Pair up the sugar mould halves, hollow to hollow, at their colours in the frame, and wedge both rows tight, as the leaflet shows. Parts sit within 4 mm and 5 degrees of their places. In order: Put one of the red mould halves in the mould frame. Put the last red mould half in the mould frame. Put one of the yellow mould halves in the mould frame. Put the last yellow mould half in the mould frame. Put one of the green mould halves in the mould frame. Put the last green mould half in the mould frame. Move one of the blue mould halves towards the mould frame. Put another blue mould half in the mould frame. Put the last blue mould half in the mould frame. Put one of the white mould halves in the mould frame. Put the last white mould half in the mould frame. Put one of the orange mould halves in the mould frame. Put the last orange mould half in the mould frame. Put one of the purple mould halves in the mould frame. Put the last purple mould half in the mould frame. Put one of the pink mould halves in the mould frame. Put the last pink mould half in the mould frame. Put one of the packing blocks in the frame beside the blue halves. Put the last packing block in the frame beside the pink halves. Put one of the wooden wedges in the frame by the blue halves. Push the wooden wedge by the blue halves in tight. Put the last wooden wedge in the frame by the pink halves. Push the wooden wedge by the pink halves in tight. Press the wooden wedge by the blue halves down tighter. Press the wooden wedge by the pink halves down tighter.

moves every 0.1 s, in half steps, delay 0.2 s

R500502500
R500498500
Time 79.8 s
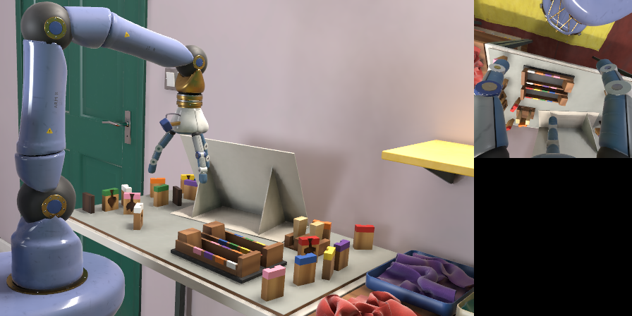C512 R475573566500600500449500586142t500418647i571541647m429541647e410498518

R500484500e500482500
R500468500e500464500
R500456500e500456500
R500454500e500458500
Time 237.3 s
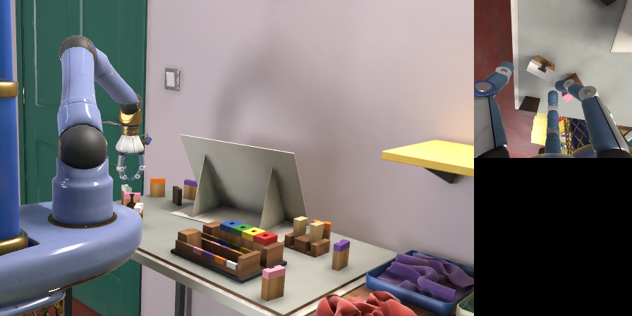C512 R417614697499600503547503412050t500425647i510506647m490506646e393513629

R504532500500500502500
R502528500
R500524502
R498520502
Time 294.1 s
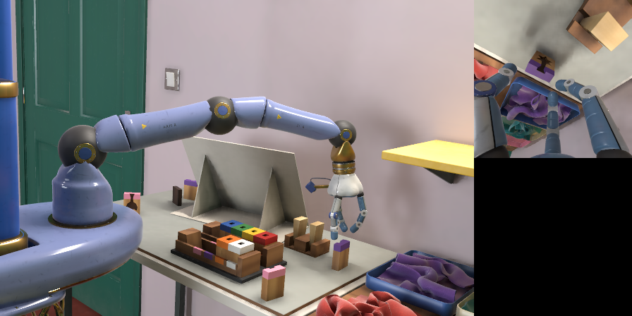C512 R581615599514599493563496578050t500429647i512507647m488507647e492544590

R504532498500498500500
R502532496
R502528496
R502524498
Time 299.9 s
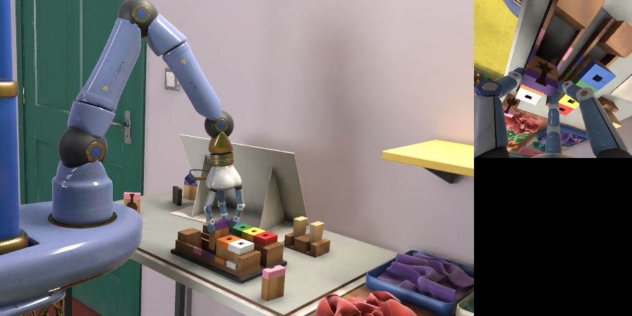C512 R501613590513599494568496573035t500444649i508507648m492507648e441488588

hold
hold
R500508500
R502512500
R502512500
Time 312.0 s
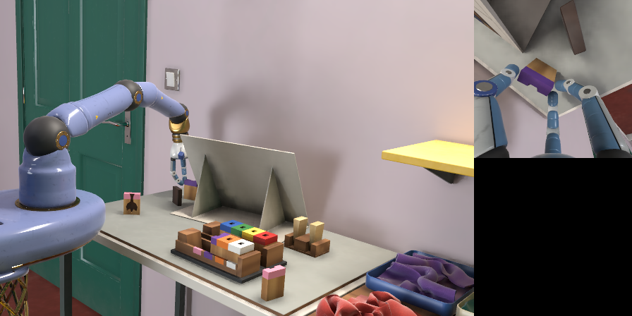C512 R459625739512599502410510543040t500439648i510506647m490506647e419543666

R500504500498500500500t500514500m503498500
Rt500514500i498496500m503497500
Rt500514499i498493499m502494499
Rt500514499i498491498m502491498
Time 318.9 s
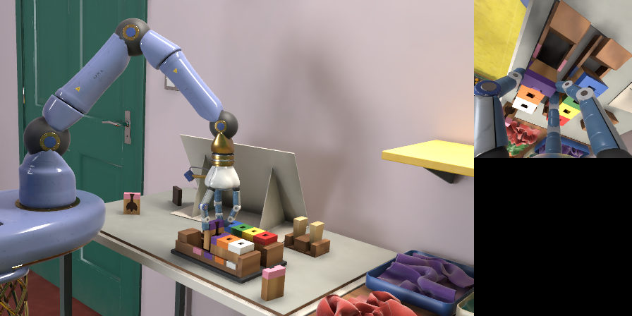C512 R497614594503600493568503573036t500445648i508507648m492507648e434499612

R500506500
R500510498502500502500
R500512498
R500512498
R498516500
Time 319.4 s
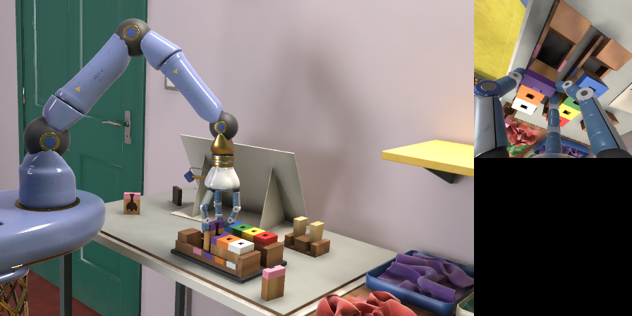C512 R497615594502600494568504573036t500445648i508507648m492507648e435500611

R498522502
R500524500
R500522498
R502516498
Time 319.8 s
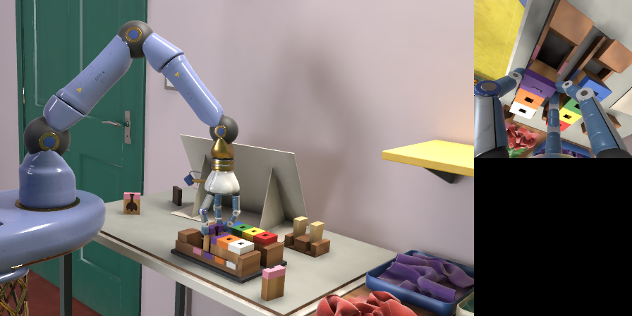C512 R497618594502600494568503573036t500445648i508507648m492507648e437502612

R502512498e506508508
R504510496
R504508496
R504506496
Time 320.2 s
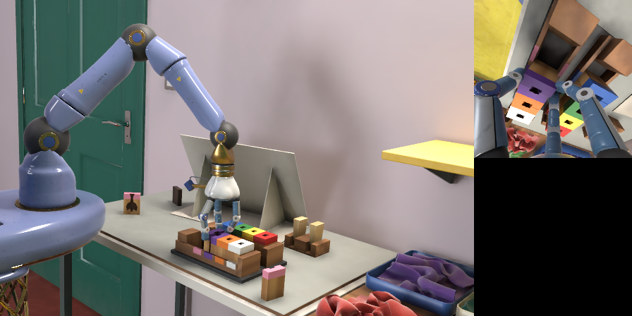C512 R497621594502600494568503573036t500445648i508507648m492507648e438503612

R502508500
hold
R500504500
hold
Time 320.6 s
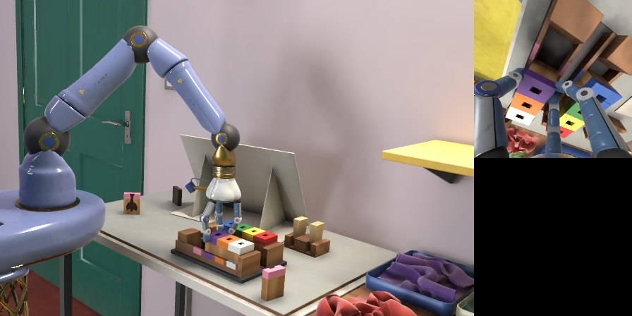C512 R498622593502600494568503573035t500445648i508507648m492507648e439504612

hold
Rt500490499i505499500m498501500
Rt500489499i506498500m497502500
Rt500489498i506497500
Rt500490498i506498499
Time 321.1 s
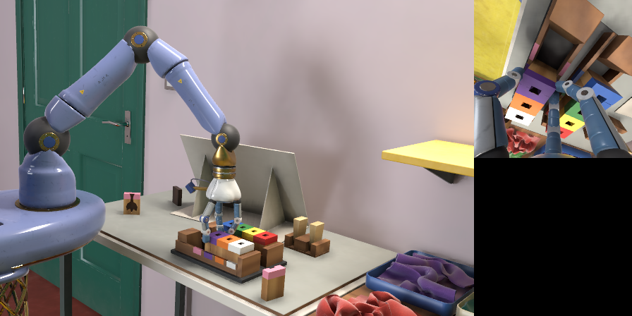C512 R498622593502600494568503573044t500436647i512506648m490508648e439504612

Rt500495499i505500499m500500501
Rt500498500i502501499m501499500
Rt500499501i497502499
Ri492501499
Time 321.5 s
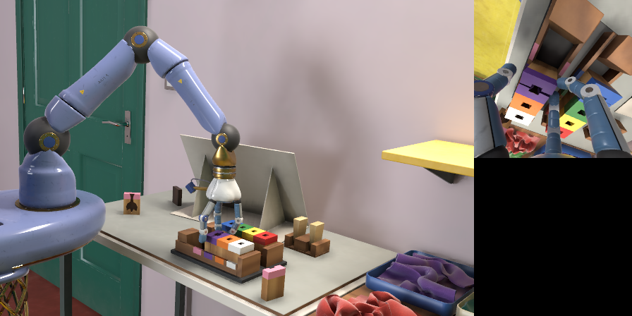C512 R498622593502600494568503573052t500429646i517506647m490508648e439504612

R500504500t500498501i494500499
Rt500497500i498499500
hold
hold
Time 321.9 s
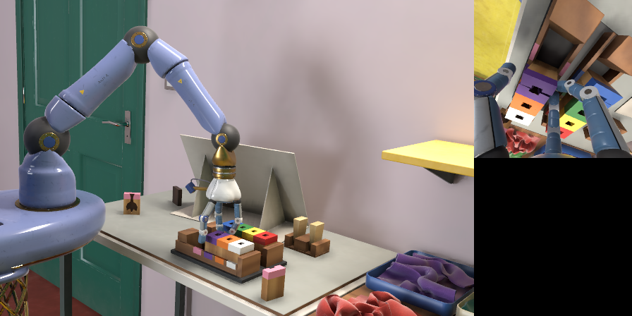C512 R498622593502600494568503573051t500426647i511507646m490508648e439504612

R500498502
R502492504
R502482502
R502476498t500502500m499499499
R502466498t500503500
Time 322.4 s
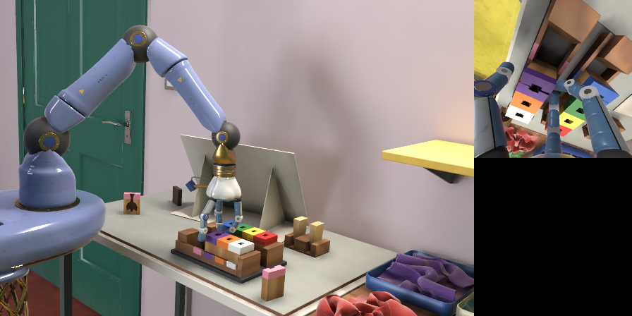C512 R498618594502600494568503573051t500426647i511507647m490508648e438503612

R504458496t500503500
R519460479500502500500t500502500m499500500
R539470456500504500500m499500500
R554486437500506500500
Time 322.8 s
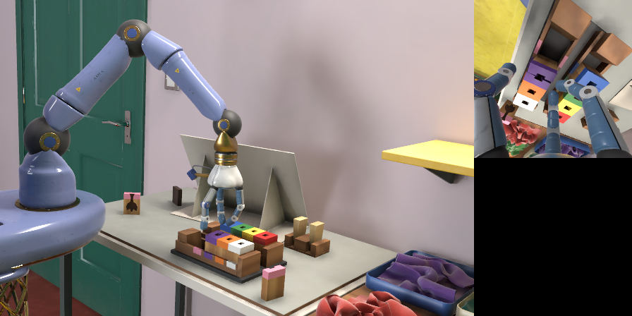C512 R501609591502600494569503573049t500429647i511507647m489507647e435500611

R562498427500508498500
R564504421502510498500
R563506415502508498500
R561506415500508498500
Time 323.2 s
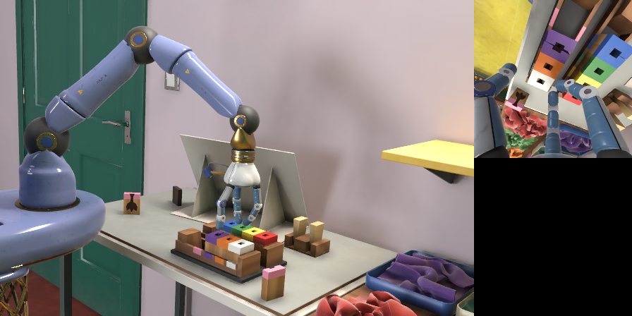C512 R514608575501600495573503568049t500429647i511507647m489507647e444506604

R561506417500508498500
R562506421500508498500
R562508427500508498500
R551518443500506498500
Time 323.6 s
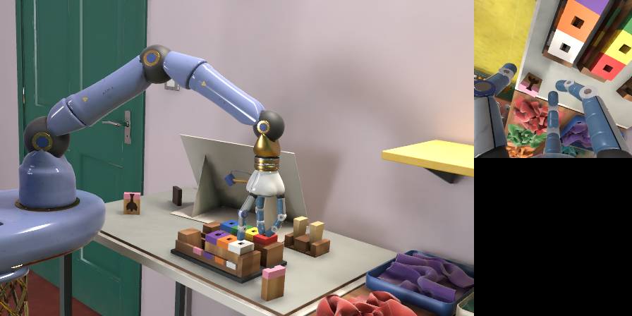C512 R526608559501600495576502564049t500429647i511507647m489507647e455519593

R536532458500504498500
R522536473
R513534483
R506522492
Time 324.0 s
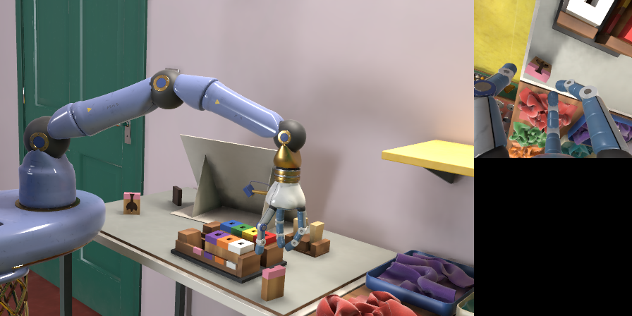C512 R535613550501600495579502562049t500429647i511507647m489507647e461531584

hold
hold
hold
R498514498500502498500
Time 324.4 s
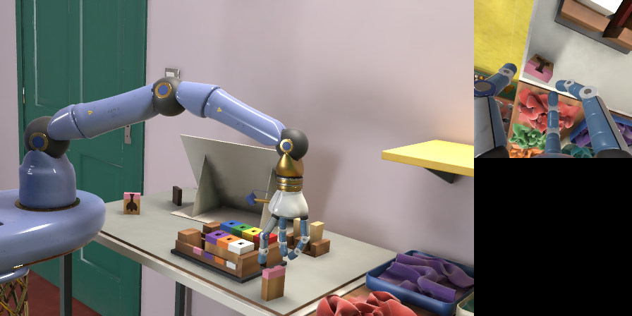C512 R535615549502600495579502562049t500429647i511507647m489507647e462533583

R496526498
R496530498500502500500
R496530498500502500500
R498528498
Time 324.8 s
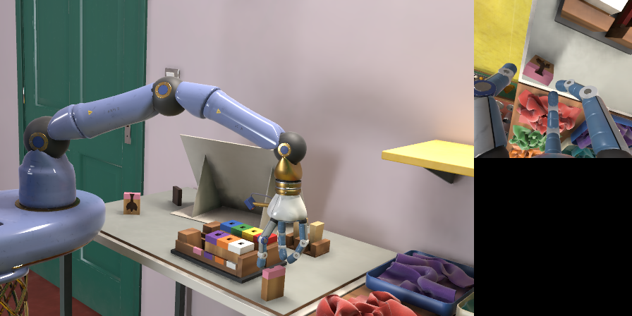C512 R535619548502600495579501561049t500429647i511507647m489507647e462534583

R498524498500502500500
R498520498e504508508
R498516498
hold
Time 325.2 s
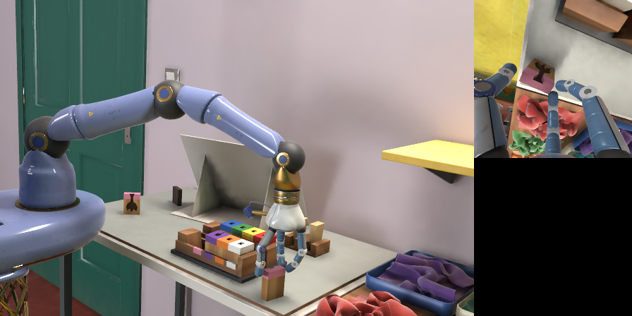C512 R534624548502600495580501560049t500429647i511507647m489507647e463536583

hold
hold
Rt500514502i497498500m503498500
R500504500
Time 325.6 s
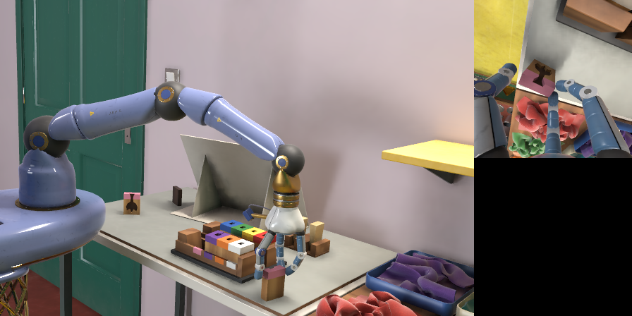C512 R534624548502600495580501560049t500430647i511507647m489507647e463536584

Rt500514501i497498500m504498500
Rt500514500i497498500m503498499
Rt500514500i497497500m504496499
Rt500514500i498495500m504494498
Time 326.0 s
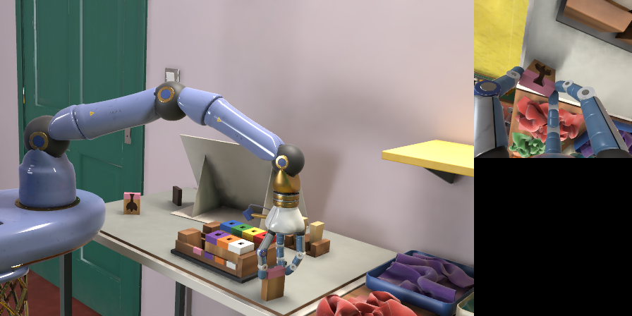C512 R534624548502600495580501560037t500443648i509507647m491507648e463536584

Rt500514499i498492498m503491497
Rt500514499i496491496m504490496
Ri496490496
hold
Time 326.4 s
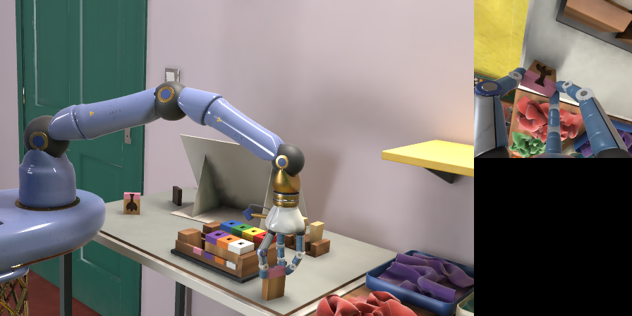C512 R534624548502600495580501560036t500444648i508507648m492507648e463536584

hold
R500492500
R500478500
R498462498
R498452498
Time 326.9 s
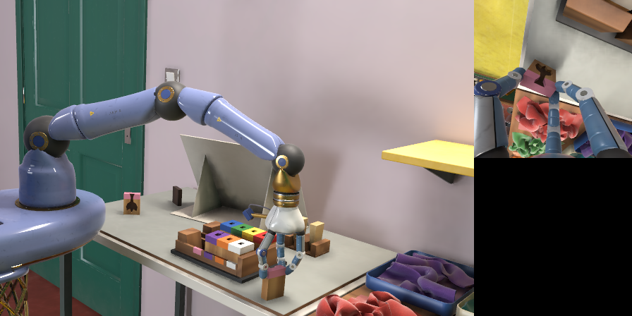C512 R534622548502600495580501560036t500444648i508507648m492507648e463535584

R500434500
R500422506
R482424527500498500500
R461440550500496500500
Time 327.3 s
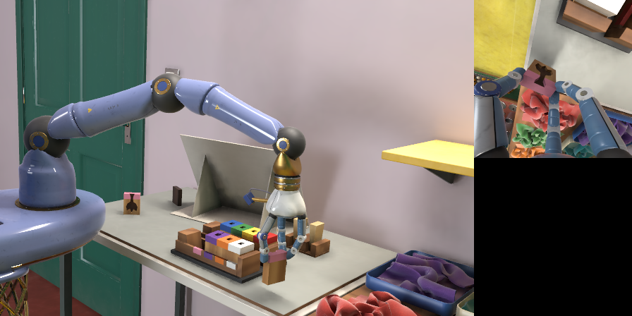C512 R534610548502600495580501560036t500444648i508507648m492507648e460528584

R444464571500494500500
R433488580500492502500
R429500586500492502500
R429500584500492502500
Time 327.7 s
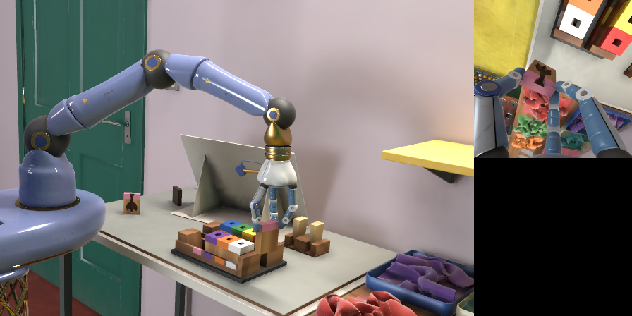C512 R525599559504600495578500563036t500444648i508507648m492507648e450511595

R431500584500492504500e443452547
R433504584500492504500
R433504586502492502500
R431506586502494502500
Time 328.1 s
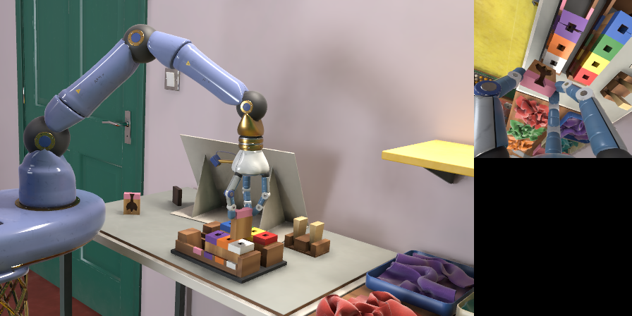C512 R510598577503600495574501567036t500444648i508507648m492507648e437500604

R433516580500494502500
R442528571500494504500
R459544548502494504500
R479554525
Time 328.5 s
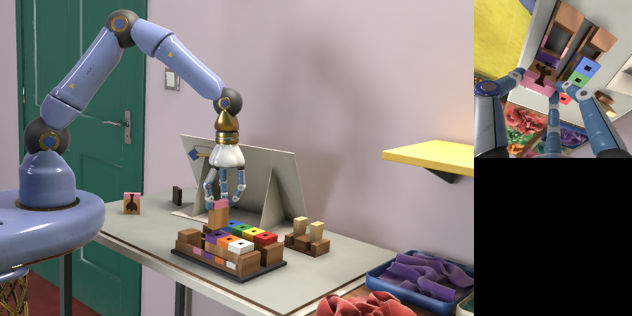C512 R495601596503600495570501571035t500444648i508507648m492507648e426493610

R491552510
R496544504500500500500
R498526500
R500510500
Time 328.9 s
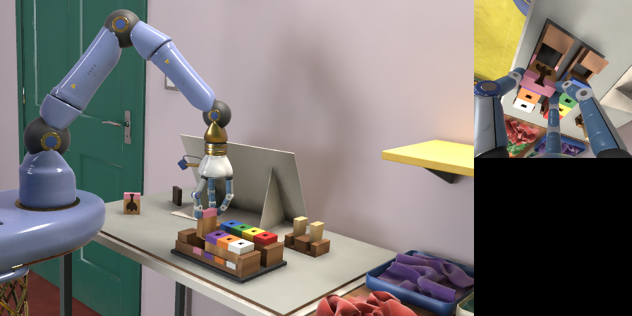C512 R492610599502600496569502572035t500444648i508507648m492507648e429496611

hold
hold
R502506496502498500500
R504508492502496498500
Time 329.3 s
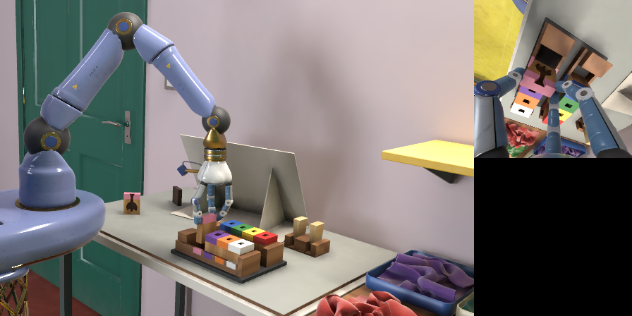C512 R492612600502600496569501572035t500444648i508507648m492507648e429496612

R507508490502496498500
R505506490
R502508494502498500500
R500512498
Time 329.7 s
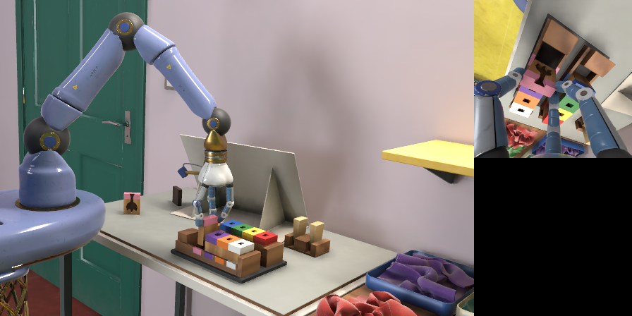C512 R493613598503600497567500574035t500444648i508507648m492507648e430496610

hold
hold
hold
R502506500500502500500
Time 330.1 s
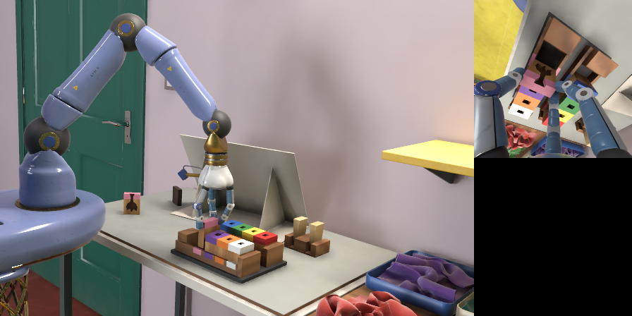C512 R493614598503600498567499574035t500444648i508507648m492507648e431497609

R504510500
R502510500498502500500
R500510500
R500512502e505506510
R500512500
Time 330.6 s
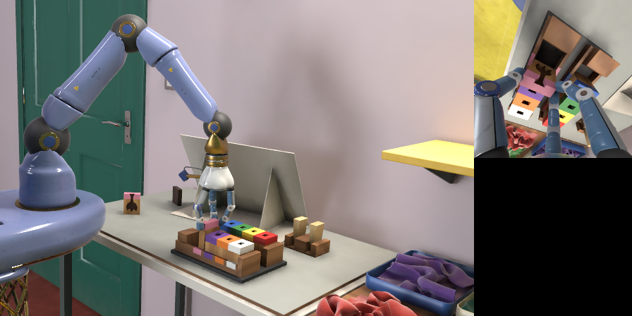C512 R493615598503600497568500573035t500444648i508507648m492507648e432497610

R500508500
hold
hold
R500512502500500502500
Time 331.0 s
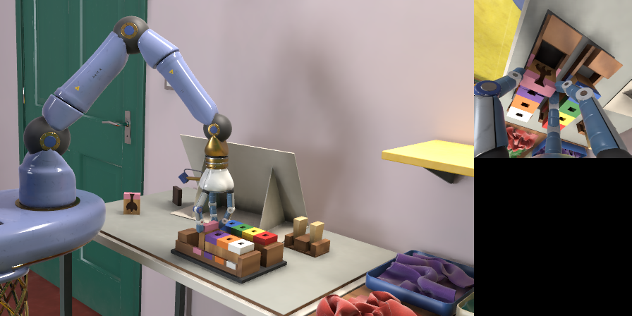C512 R493616598503600497568500573035t500444648i508507648m492507648e433498611

R500518502
R502522500500500502500
R502520498
R504518496
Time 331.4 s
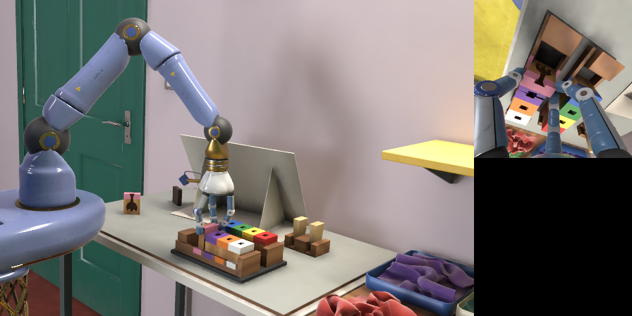C512 R493619598502600497568501573035t500444648i508507648m492507648e435500612

R504514496
R504510496
R502508498
R500508498
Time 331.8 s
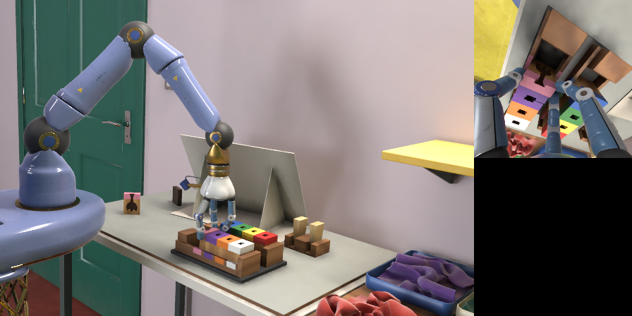C512 R494621597502600497568501573035t500444648i508507648m492507648e437501611

R500508498
hold
hold
Rt500490499i502501500m498501500
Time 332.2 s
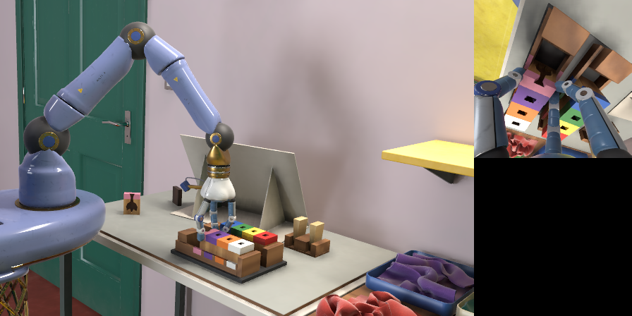C512 R494622597502600497568501573035t500444648i508506648m493506647e437502611

Rt500489498i503502500m496502500
Rt500489498m497502500
Rt500491498i503502500
Rt500496500i500500501m501500500
Ri499499500
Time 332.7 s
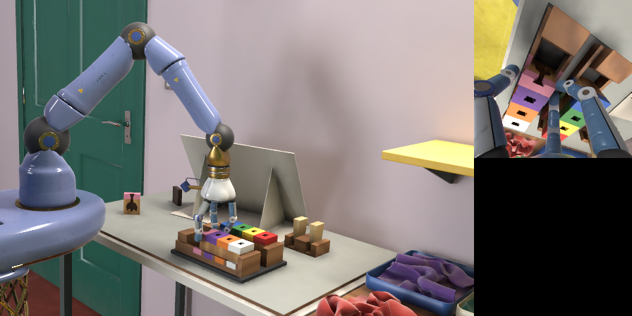C512 R494622597502600497568501573048t500431646i511508648m490508647e437502611

Rt500499501m501499500
Rt500498500m500499500
Rt500497500
Rt500497500
hold
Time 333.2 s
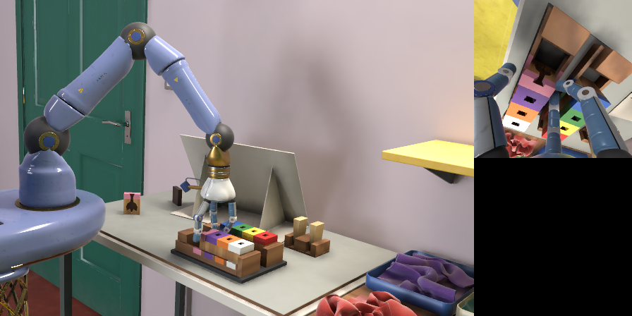C512 R494622597502600497568501573049t500427646i510507648m491507647e437502611

hold
R502498502
R504490504
R502482504t500501500
R502476502t500503500i501500499m499500500
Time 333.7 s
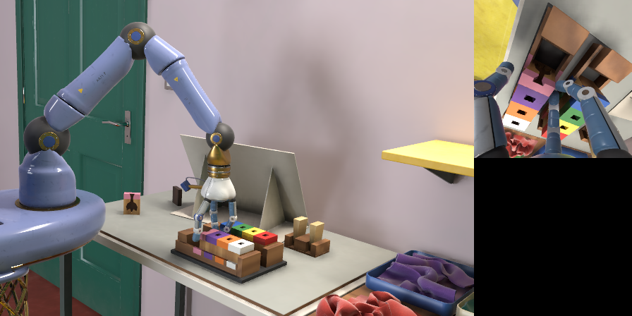C512 R495621597502600497568501573050t500425646i510507648m491507647e436501611

R500468502t500503500m498500499
R498462504t500503500
R487462519500506500500
R474466539500510500500i501500500
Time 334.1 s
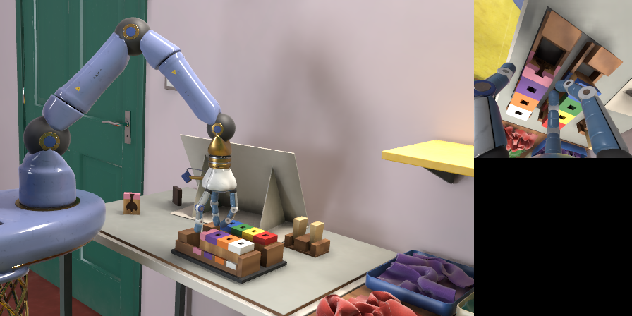C512 R495613598502600497568501573049t500429647i511507647m489507646e432498611

R457482560500516502500
R446496575502520502500
R439504581502520502500
R437504581500520500500
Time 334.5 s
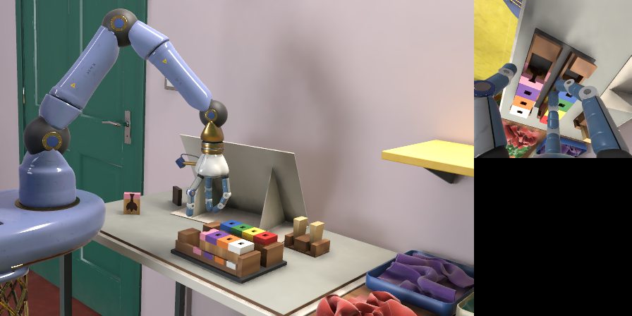C512 R486608610502600497576500565049t500429647i511507647m489507646e423493615

R439500581500520500500
R439498583502520502500
R439500585502520502500
R437504585502520502500e459496524
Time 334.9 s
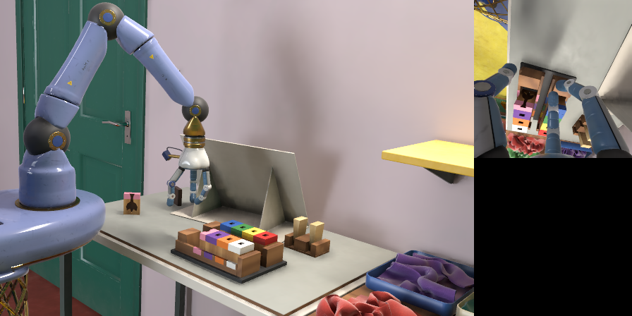C512 R473607627501600498585500553049t500429647i512507647m489507646e413490619

R439502581502520502500
R444500579502520502500
R446500579502520502500
R446502579502520502500
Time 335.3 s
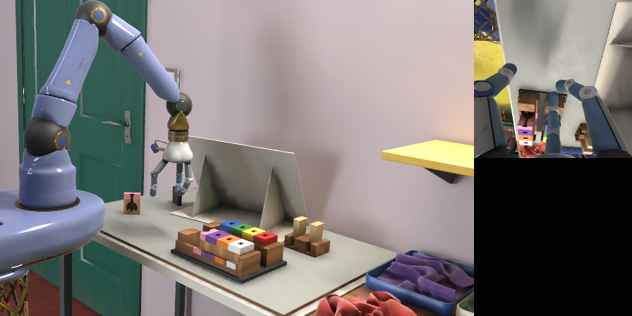C512 R460607645500600498592500540049t500429647i512507647m489507646e404489624

R444502577502520502500
R444504575502520500500
R440506575502520500500
R438508577502520502500
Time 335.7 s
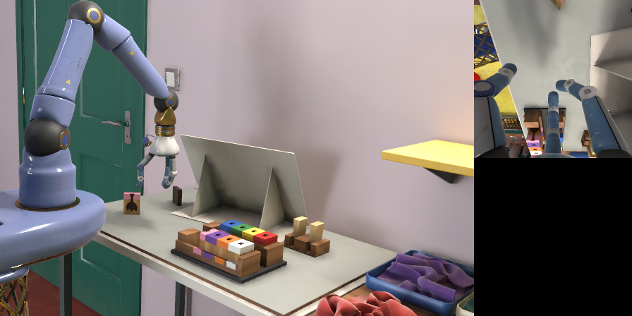C512 R447607661500600499597501525049t500429647i512507647m489507646e398489628

R444514575502518502500
R452520573502516502500e474520541
R461528558502510500500
R470532540502506500500
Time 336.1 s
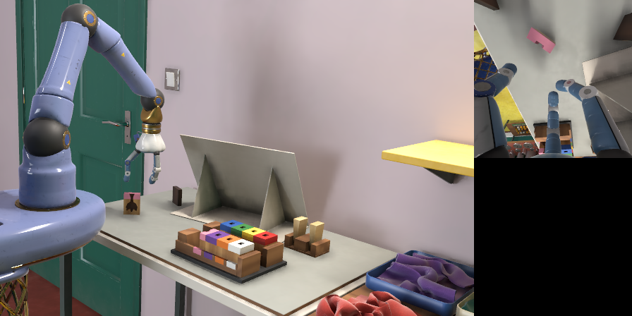C512 R435609677499600499599501511049t500430647i512507647m489507646e392493636

R481532525
R487530517
R493520510
R498508502
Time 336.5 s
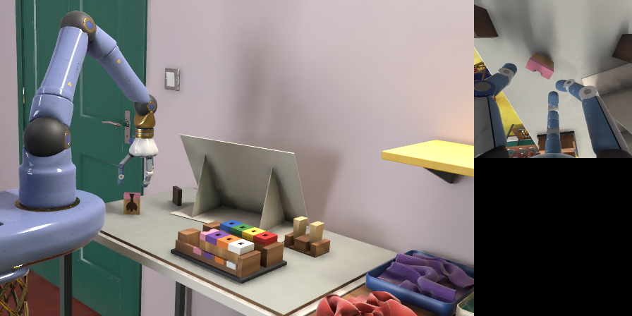C512 R430615684499600500600501509049t500429647i512507647m489507646e390496642

hold
hold
R500514500
R500524500
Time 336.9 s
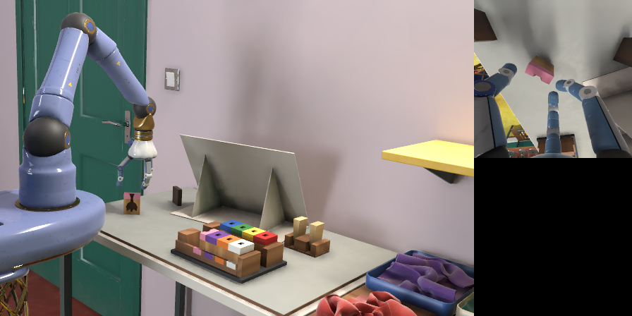C512 R430616684499600500600501509049t500429647i512507647m489507646e390497642

R498530500
R498530498
R498526498
R498522500
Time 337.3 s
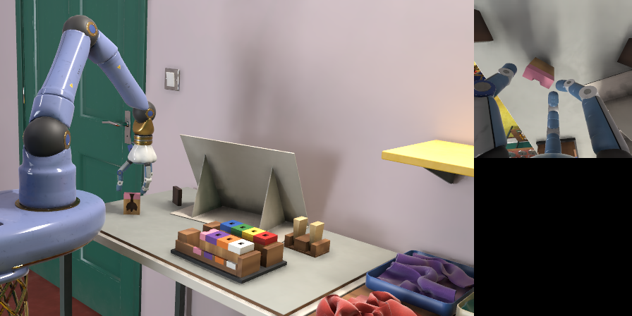C512 R429621684499600500600501509049t500429647i512507647m489507646e391499645

R498518502
R498514502
R500510500
hold
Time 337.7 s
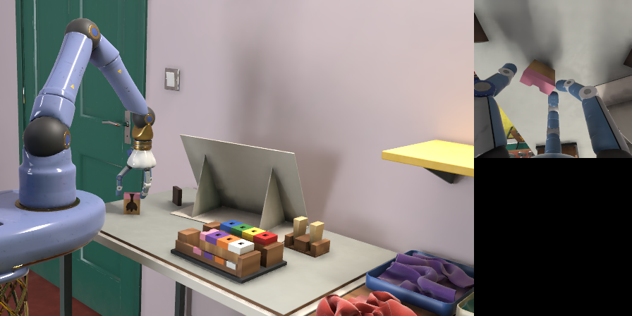C512 R429624684499600500600501509049t500429647i512507647m489507646e392500646

hold
hold
Rt500514502i497498500m503498500
hold
Rt500514501i497498500m503498500
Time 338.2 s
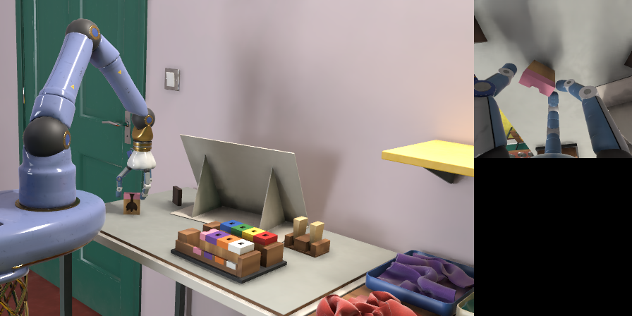C512 R429624684499600500600501509046t500433647i511507647m489507646e392500646

Rt500514500i496497499m503497500
Rt500514500i496496499
Rt500514500i496495499m502495500
Rt500514499i496492497m502493499
